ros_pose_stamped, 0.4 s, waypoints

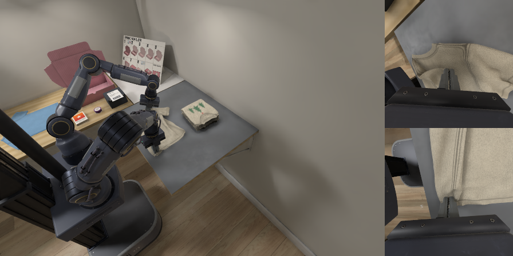R 383 -123 818, -9 0 -100, 100 0 -9, 3. L 486 157 833, -34 17 -93, 82 -43 -38, 3. Base. Camera 225 -729 1582, 38 57 -73, 79 -61 -7
right_pose: {position: {x: 0.3826, y: -0.1233, z: 0.8176}, orientation: {x: -0.708, y: -0.705, z: 0.033, w: 0.030}}
right_gripper: {position: 0.0029}
left_pose: {position: {x: 0.4862, y: 0.1569, z: 0.8329}, orientation: {x: -0.841, y: -0.506, z: 0.103, w: 0.164}}
left_gripper: {position: 0.0028}
base: {forward: 0.0000, left: 0.0000, turn_left: 0.000}

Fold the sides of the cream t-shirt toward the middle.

right_pose: {position: {x: 0.3825, y: -0.1232, z: 0.8171}, orientation: {x: -0.707, y: -0.705, z: 0.033, w: 0.030}}
right_gripper: {position: 0.0065}
left_pose: {position: {x: 0.4949, y: 0.1602, z: 0.8259}, orientation: {x: -0.836, y: -0.500, z: 0.121, w: 0.191}}
left_gripper: {position: 0.0050}
base: {forward: -0.0002, left: 0.0000, turn_left: 0.000}
